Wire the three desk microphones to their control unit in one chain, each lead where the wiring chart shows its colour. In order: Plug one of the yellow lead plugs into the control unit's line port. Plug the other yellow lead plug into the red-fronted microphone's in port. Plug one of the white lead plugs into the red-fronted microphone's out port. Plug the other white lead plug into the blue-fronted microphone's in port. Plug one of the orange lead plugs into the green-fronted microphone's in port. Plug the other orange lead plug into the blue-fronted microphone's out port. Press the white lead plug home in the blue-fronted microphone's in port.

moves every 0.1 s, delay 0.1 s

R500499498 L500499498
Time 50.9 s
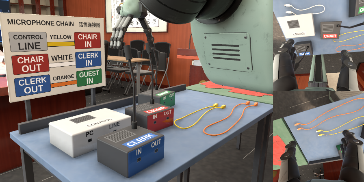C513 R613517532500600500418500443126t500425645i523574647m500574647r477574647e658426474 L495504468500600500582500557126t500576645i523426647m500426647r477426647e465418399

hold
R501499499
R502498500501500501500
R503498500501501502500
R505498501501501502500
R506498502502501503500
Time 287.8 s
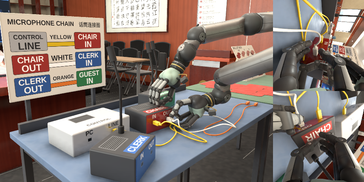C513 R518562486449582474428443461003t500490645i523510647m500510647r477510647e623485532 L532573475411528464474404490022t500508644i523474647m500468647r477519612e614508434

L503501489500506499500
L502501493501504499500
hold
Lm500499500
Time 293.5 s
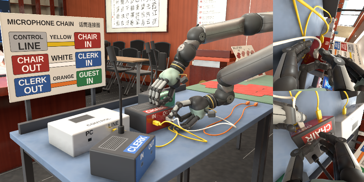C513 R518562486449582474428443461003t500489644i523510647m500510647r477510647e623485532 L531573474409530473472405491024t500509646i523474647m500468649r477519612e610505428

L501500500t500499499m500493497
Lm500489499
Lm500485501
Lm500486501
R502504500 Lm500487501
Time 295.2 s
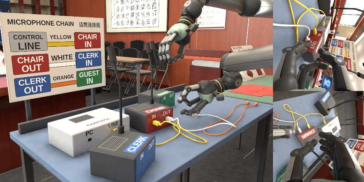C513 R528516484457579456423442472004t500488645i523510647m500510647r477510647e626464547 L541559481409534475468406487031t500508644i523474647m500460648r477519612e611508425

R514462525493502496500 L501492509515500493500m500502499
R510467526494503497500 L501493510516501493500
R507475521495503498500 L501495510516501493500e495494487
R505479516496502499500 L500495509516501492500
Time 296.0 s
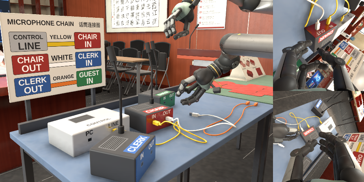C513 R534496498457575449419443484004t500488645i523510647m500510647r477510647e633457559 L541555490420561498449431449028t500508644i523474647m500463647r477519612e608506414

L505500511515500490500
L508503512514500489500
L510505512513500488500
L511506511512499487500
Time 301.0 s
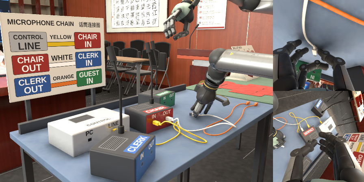C513 R533496498458575449419443484004t500488645i523510647m500510647r477510647e633457559 L563581508479589540442521421022t500506643i523446647m500465647r477519612e616521415

Lt500497499m500511500
Lm500511499
Lt500499501m500510499
Lt500500501m500514497
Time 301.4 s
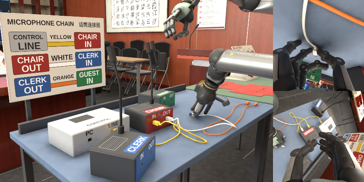C513 R534496498458575449419443484004t500488645i523510647m500510647r477510647e633457559 L563582508479589539442521421009t500504642i523446647m500477648r477519612e616521415

Lt500501501
Lt500501501
Lt500501500
hold
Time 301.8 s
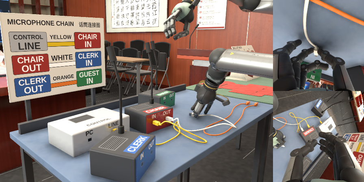C513 R534496498457575449419443484004t500488645i523510647m500510647r477510647e633457559 L563581508479589540442521422008t500506644i523446647m500480648r477519612e616521415

Lt500499499
hold
L500499499
L500494499
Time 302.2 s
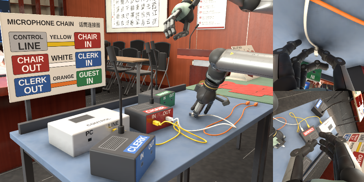C513 R534496498457575449419443484004t500488645i523510647m500510647r477510647e633457559 L563581508479589540442521422008t500507643i523446647m500481648r477519612e616521415

L500487500
L500481500t500495498
L501479499t500492496
L501481499t500488494
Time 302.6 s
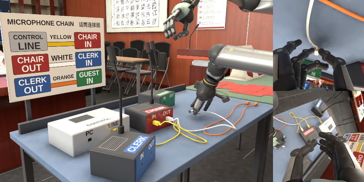C513 R533496498458575449419443484004t500488645i523510647m500510647r477510647e633457559 L563577508479589540442521421009t500508644i523446647m500482648r477519612e614519415

L500483500t500487493
L501490500t500486493
L501497499
hold
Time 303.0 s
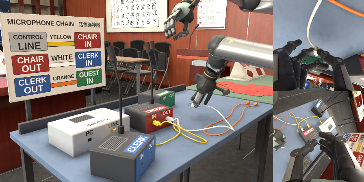C513 R534496498457575449419443484004t500488645i523510647m500510647r477510647e633457559 L563570509479589540442521421007t500504642i523446647m500479648r477519612e613517416

hold
Lt500501500i500508500
Lt500502501i500517501
Lt500503501i500517500
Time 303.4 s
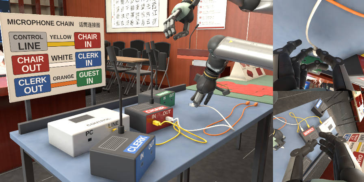C513 R533496498458575449419443484004t500488645i523510647m500510647r477510647e633457559 L563570508479589540442521421007t500502641i523447647m500477649r477519612e613517416

Li500516500
Lt500498499i500514499
Lt500493498
hold
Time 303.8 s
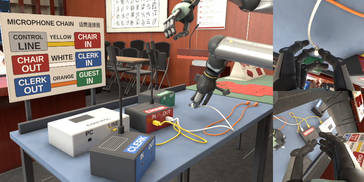C513 R534496498458575449419443484004t500488645i523510647m500510647r477510647e633457559 L563570508479589540442521421009t500508644i523468647m500482648r477519612e613517416

hold
hold
Lt500492495i500501500
Lt500488492
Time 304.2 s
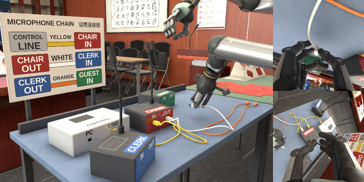C513 R534496498458575449419443484004t500488645i523510647m500510647r477510647e633457559 L563570508479589540442521421008t500507644i523473646m500481648r477519612e613517416

hold
Lt500491494m500512496
Lt500493496
Lm500514496
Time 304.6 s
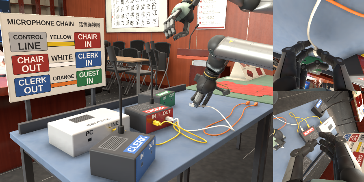C513 R534496498458575449419443484004t500488645i523510647m500510647r477510647e633457559 L563570508479589540442521421007t500503641i523473647m500479648r477519612e613517416

hold
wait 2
L501495497499501503500
L500492495498501506500
L498489493497502509500
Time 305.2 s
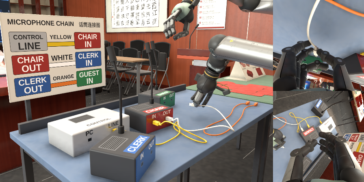C513 R533496498458575449419443484004t500488645i523510647m500510647r477510647e633457559 L562569508477589539441518422007t500504641i523473647m500479648r477519612e613517416

L497487492496502511500
L496484490495502513500
L497483490494503515500
L496482489494503516500
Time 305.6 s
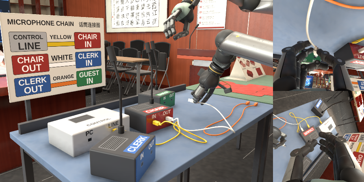C513 R534496498458575449419443484004t500488645i523510647m500510647r477510647e633457559 L561565505465587535437505423007t500504641i523473647m500479648r477519612e612516412

L495483489494503515500
L495484489494503515500
L495484488495503515500
L495485489495503514500
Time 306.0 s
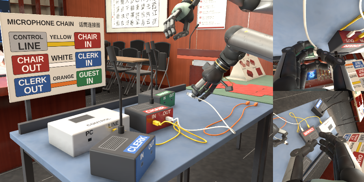C513 R534496498458575449419443484004t500488645i523510647m500510647r477510647e633457559 L558557500445578529434481427007t500504641i523473647m500479648r477519612e611514406

L495485490495503514500
L497488492496502511500
L498491494497501508500
L499495496498501505500
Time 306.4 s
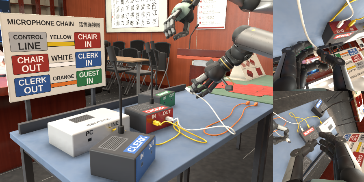C513 R534496498458575449419443484004t500488645i523510647m500510647r477510647e633457559 L555551496432569527437465431007t500504641i523473647m500479648r477519612e610512400

hold
hold
hold
B502501504
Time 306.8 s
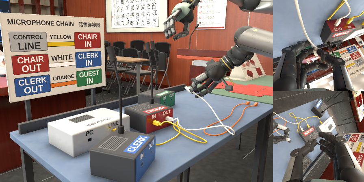C513 R533496498458575449419443484004t500488645i523510647m500510647r477510647e633457559 L554551495431567527437462432007t500504641i523473647m500479648r477519612e610511399

B508502514
B518504529
B527507544
B534510557
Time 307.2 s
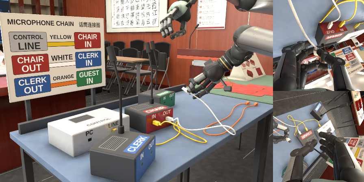C513 R527495487460575447421443479004t500488645i523510647m500510647r477510647e625457555 L548550486429567522442461428007t500504641i523473647m500479648r477519612e609511394

B538512565
B540513569
B540513571
B538512566
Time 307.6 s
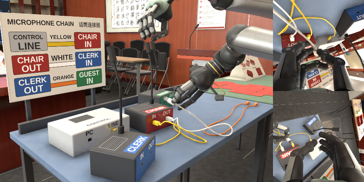C513 R507497445472575440426443463004t500488645i523510647m500510647r477510647e592457533 L528551448426567508457462418007t500504641i523473647m500479648r477519612e606511372

B534511559
B528508548
B520505535
B511503520
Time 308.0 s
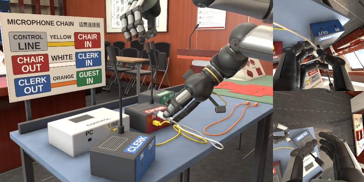C513 R498497408482575437433444451004t500488645i523510647m500510647r477510647e565457508 L518551414426567496471462412007t500504641i523473647m500479648r477519612e608511352

L503497503
hold
hold
hold
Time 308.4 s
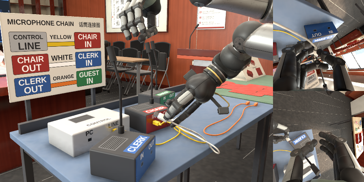C513 R498496404483575436435443450004t500488645i523510647m500510647r477510647e561457503 L518550411426567494473462411007t500504641i523473647m500479648r477519612e609512348

hold
hold
hold
hold
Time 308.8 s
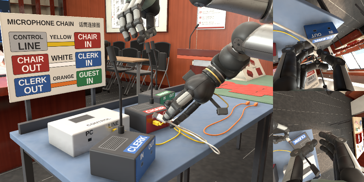C513 R498497404484575436434443450004t500488645i523510647m500510647r477510647e561457502 L518551410426567494473462411007t500504641i523473647m500479648r477519612e609511348

hold
hold
hold
hold
hold
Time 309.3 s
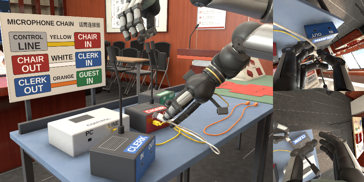C513 R498496404484575436434443450004t500488645i523510647m500510647r477510647e561457502 L518551411426567494473462411007t500504641i523473647m500479648r477519612e609511348

hold
hold
hold
hold
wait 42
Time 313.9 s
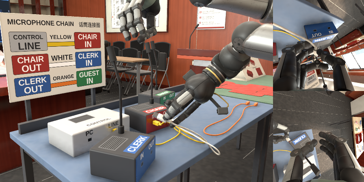C513 R498496404484575436434443450004t500488645i523510647m500510647r477510647e561457502 L518551411426567494473462411007t500503641i523473647m500479649r477519612e609511348

hold
hold
hold
hold
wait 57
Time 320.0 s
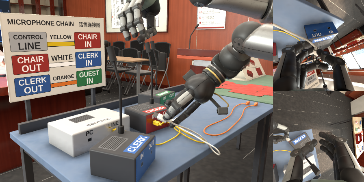C513 R498496404484575436434443450004t500488645i523510647m500510647r477510647e561457502 L518551411426567494473462411007t500503641i523473647m500479649r477519612e609511348

hold
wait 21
L502499497497500500500
L503500494493500500500
L504501491488499501500
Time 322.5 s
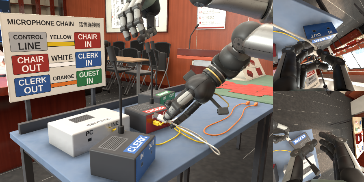C513 R498496404484575436434443450004t500488645i523510647m500510647r477510647e561457502 L518551410426567492473459413007t500503641i523473647m500479649r477519612e609511348

L504501489485499501500
L505501488483499501500
R501501500 L506501486482499501500e498508512
R500509499 L506502485481499501500e502515512
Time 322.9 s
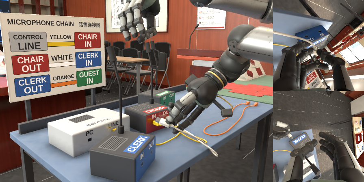C513 R498496404484575436434443450004t500488645i523510647m500510647r477510647e561457502 L519551404425562476475440424007t500503641i523473647m500479649r477519612e607511351

R499518498501500499500 L505503484481498501500e504515509
R496529495502499498500 L503505485482498501500e502506504
R494537492503500499500 L501509486482499501500e497493501
R495544489505502501500 L498514485481499501500
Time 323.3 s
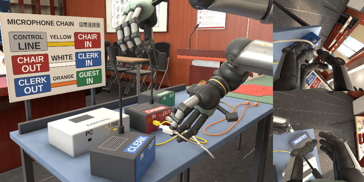C513 R496506403486577437434446449004t500488645i523510647m500510647r477510647e560460500 L520554397425552459477421443007t500503641i523473647m500479649r477519612e609518355

R496548487508504503500 L497518485481499501500
R496551487510506505500 L495520486482499501500
R496552488511507507500 L494520486483499501500
R494553492512506508500 L493520490486499501500
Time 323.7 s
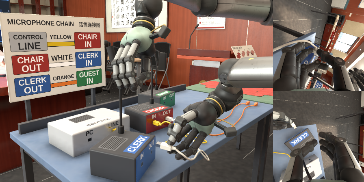C513 R493528397478583449433449446004t500488645i523510647m500510647r477510647e560468491 L518562391425537446479408466007t500503641i523473647m500479649r477519612e604511358

R492552496512505509500 L493519494491499500500
R492547499510503509500 L495516498496500500500
R495542499507502507500e505517478 L497513500
R498532500504502504500 L498510501
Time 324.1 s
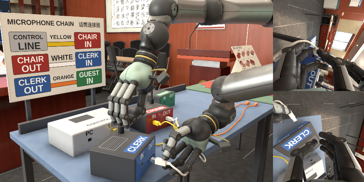C513 R489550396466587464435450442004t500488645i523510647m500510647r477510647e561476480 L515570388425529441480405478007t500503641i523473647m500479649r477519612e600508366

R500522500 L499508501
R501515502 L500504500
R502511501
R502505501 L501499501
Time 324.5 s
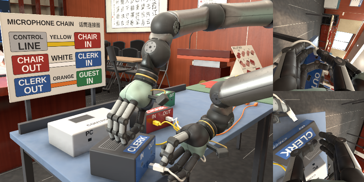C513 R488560396463587467436450442004t500488645i523510647m500510647r477510647e562481476 L514573388425530441480405477007t500503641i523473647m500479649r477519612e599507368

hold
hold
hold
hold
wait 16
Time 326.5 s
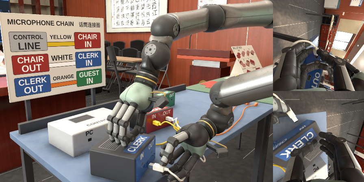C513 R488561396463587466436450442004t500488645i523510647m500510647r477510647e562482476 L514573389425530441480405477007t500503641i523473647m500479649r477519612e599507368

hold
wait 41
R502502500 L498498501500500499500
R502505500 L495498502501499498500
R502507500 L494498503
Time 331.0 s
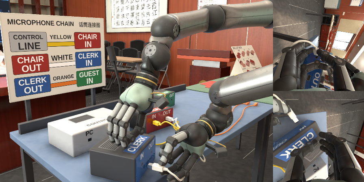C513 R488561396463587466436450442004t500488645i523510647m500510647r477510647e562482476 L513573389425531441479405477007t500503641i523473647m500479649r477519612e599507369

R501507500 L494499503501500499500
R501507500 L496499501501500499500
L499500500
Rt500496502
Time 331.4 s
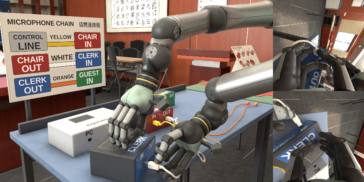C513 R489562396463587466436450442001t500492643i523510647m500510647r477510647e563483476 L511572390426533441478406476007t500503641i523473647m500479649r477519612e598506371

Rt500495503
Rt500494503
Rt500493504
hold
R500505499t500492504
Rt500492504 L500500499
Rt500491504 L499500498
Rt500491504
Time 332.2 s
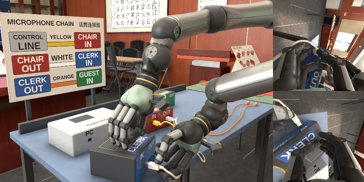C513 R489562396463587466436450442001t500491644i523510647m500510647r477510647e563483475 L511573390426533441477406476007t500503641i523473647m500479649r477519612e598506371

Rt500490504
hold
Rt500490504
Rt500490504
Rt500489504
hold
Rt500489504
Rt500489504
Rt500488504
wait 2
Rt500488504
hold
